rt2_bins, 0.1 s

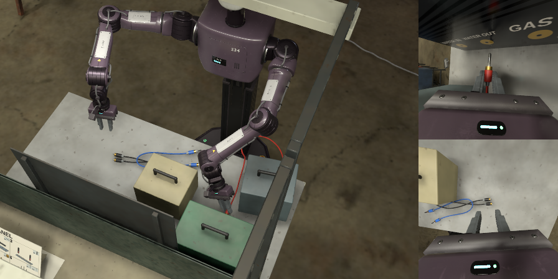R 500 -419 278, 17 5 -98, 18 -98 -2, 31. L 589 176 68, 39 50 -78, -4 -84 -55, 17. Base. Camera 1442 405 2046, -50 -19 -85, -36 93 0

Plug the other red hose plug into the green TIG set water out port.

0 128 128 128 128 128 128 182 132 130 128 127 127 128 254 128 128 128
